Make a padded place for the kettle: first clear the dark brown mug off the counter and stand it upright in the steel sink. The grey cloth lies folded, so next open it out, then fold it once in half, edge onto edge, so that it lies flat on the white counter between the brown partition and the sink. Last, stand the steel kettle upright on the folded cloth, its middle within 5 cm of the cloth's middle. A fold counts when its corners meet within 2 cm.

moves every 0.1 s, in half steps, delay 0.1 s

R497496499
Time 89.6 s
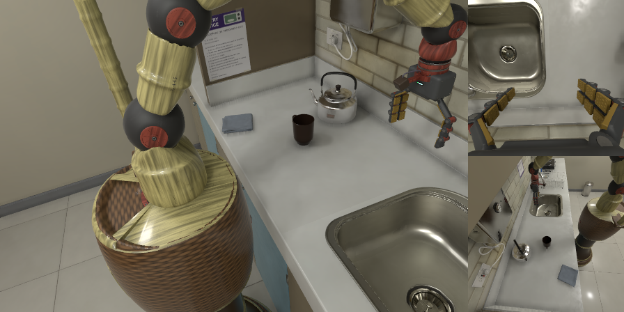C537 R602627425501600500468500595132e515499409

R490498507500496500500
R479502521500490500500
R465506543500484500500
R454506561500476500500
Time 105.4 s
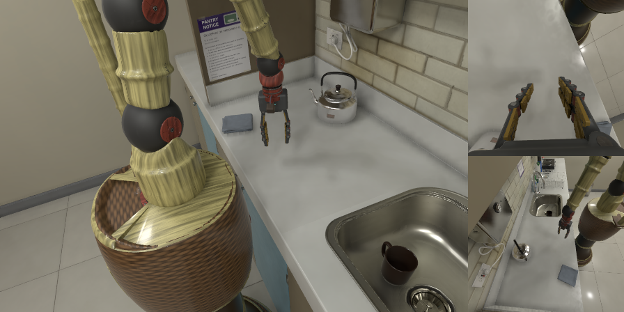C537 R510656486501600499401501514056e478496446

R436492590503494501500
R434494588503496501496
R434492590503496501500
R434492590503496501496
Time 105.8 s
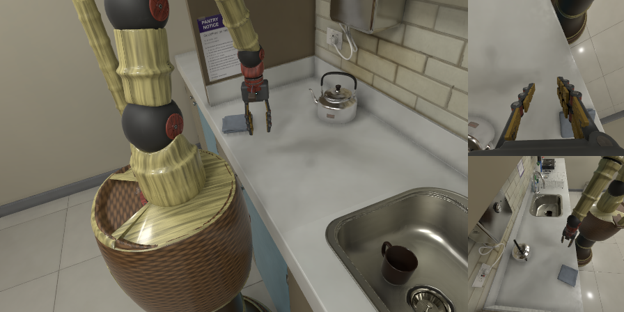C537 R497655505501600499401501510049e470498455

R434492590503494501500
R434492590501494502496
R434492590503496501500
R436492588503496501496
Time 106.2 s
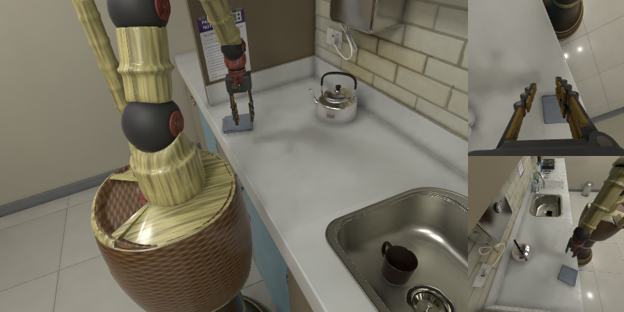C537 R483654525501600499400501506042e462502465

R436492588503494501500
R436492588503494501496
R439492580
R447492571502496499500
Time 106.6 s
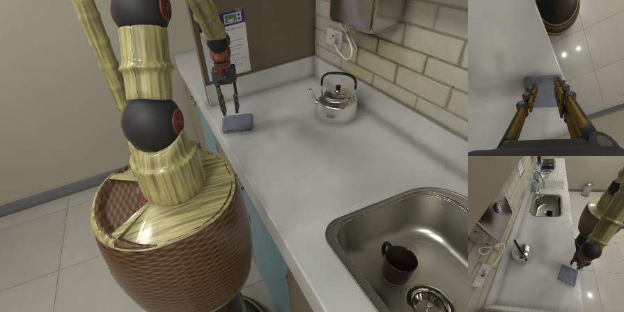C537 R471653542501600499400501503036e457506472

R460494553
R473494534501498502500
R488494514
hold
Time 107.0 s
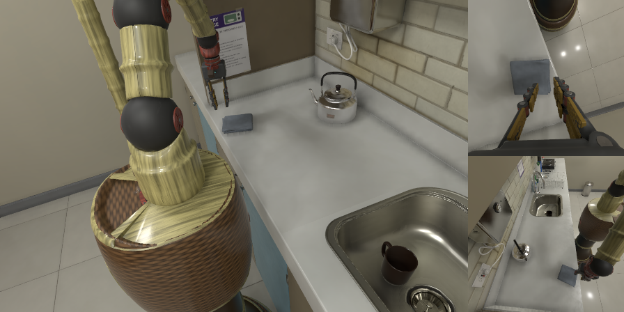C537 R462652554501600499400501501035e452511478

hold
R497496497502500499500
R497500497
R499514496
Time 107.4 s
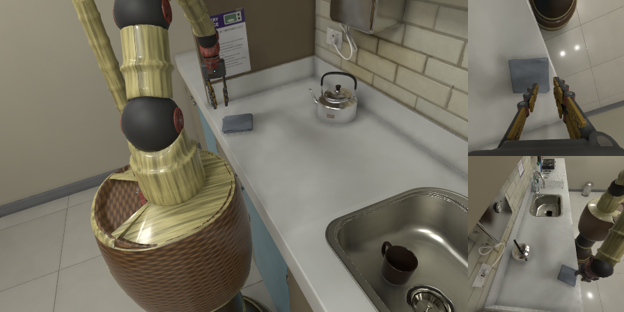C537 R461652555500600500400500501035e452511478

R502532493501500497500
R503556491500502494500
R503570491502502493500
R501572489503502495500
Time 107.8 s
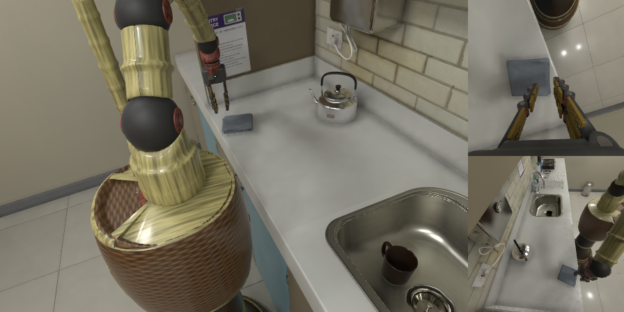C537 R462661554503600500400503502035e452517482

R501560491501500496500
R502546493
R501534496
R499514498
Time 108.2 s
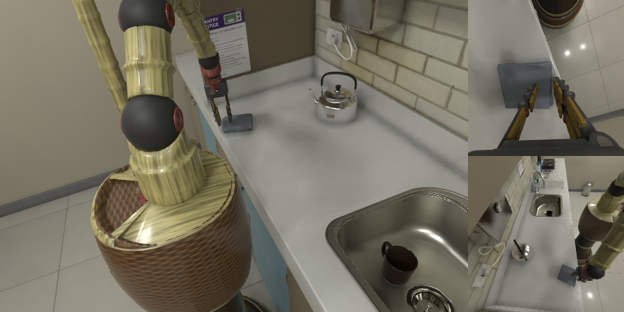C537 R462674553505600500400505502035e452525486

R499502496
R499496496502500499497
R499496496502500499496
R497496499500500500509
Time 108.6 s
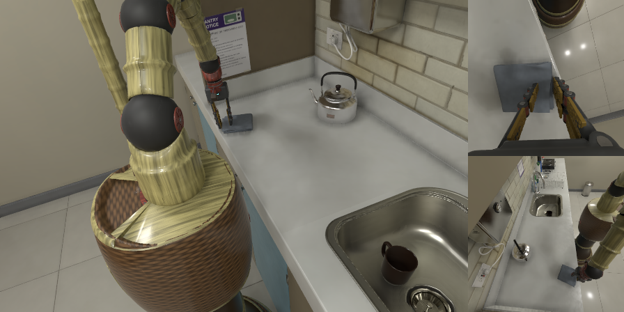C537 R463676553506600500400506502035e452525486

hold
R499496498
hold
hold
